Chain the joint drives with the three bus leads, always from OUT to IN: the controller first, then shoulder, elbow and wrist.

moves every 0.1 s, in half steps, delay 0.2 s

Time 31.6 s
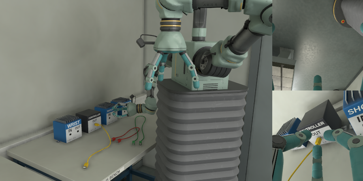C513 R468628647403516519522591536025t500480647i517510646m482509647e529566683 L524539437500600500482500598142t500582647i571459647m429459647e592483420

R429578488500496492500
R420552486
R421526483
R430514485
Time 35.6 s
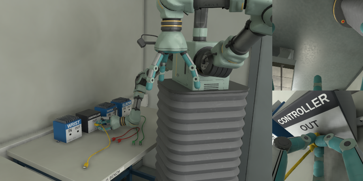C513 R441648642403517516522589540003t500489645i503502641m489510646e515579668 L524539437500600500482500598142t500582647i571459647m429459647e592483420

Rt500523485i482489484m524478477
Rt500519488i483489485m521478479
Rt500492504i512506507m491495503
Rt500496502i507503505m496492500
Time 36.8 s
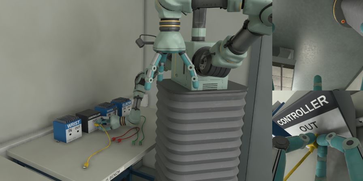C513 R442648642403517516522589540008t500487644i506504642m493514644e515579669 L524539437500600500482500598142t500582647i571459647m429459647e592483421

R511500479i502501500m498499500
Rt500497501i505502502m496498501
Rt500496502i507503504m496498502
Rt500496502i506503504m496498502
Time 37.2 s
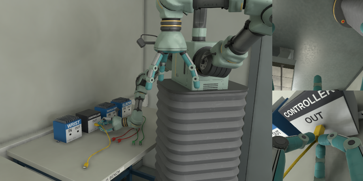C513 R445648638403517516522589540011t500486644i508506642m489512645e516581668 L524539437500600500482500598142t500582647i571459647m429459647e593483420

Ri505502502m497499501
Rm498499500
R502498499t500505500i497498500m504496500
Rt500505500m504497500
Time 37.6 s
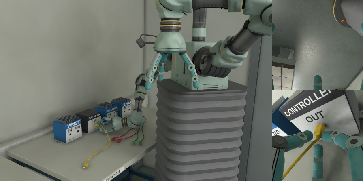C513 R445648638403517516522589540020t500482646i515509646m485510647e516581668 L524539437500600500482500598142t500582647i571459647m429459647e592483420

R499500498t500505500m504497500
Rt500505500i496498500m504497500
Rm504498500
R497498505t500501499i499499499m502499499
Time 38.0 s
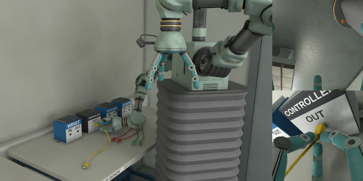C513 R445648638403517516522589540011t500487647i512507646m488507647e516581667 L524539437500600500482500598142t500582647i571459647m429459647e593483420

R494498508t500506497i493496496m508496496
R488498509
R486496510
R484496510
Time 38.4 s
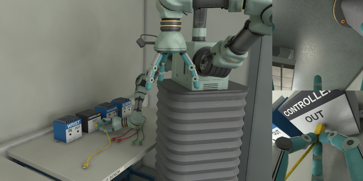C513 R445648638403517516522589540006t500490646i510506646m491505646e516581667 L524539437500600500482500598142t500582647i571459647m429459647e592483420

R483496513t500506498i493496497m507496496
Rt500507497i492495496m509495495
R482496511t500508497i491495496m510495495
Rt500508496i491495496m512495494
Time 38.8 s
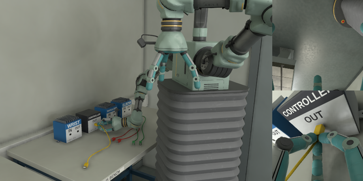C513 R444649638403518516523589540005t500490646i509505645m490505646e516581667 L525539437500600500482500598142t500582647i571459647m429459647e592483420

Rt500509495i490494495m513494493
Rt500510495i489494495m514494493
R486496508t500511495i488493494m515493492
R493494504t500512494i487493493m516492491
R498494499i486492491m517492490
R505496495t500513493i485491491m518491490
R508496492i484491490m519490489
R508496492t500511494i487492492m515492491
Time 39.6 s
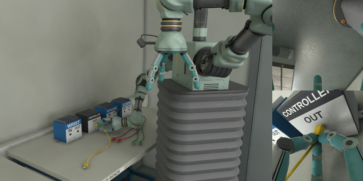C513 R444648639403518516523589540004t500491646i509505645m490504646e516581667 L524539437500600500482500598142t500582647i571459647m429459647e592483421

Rt500507496i492496495m509496495
Rt500505498i494497497m507497497
hold
hold
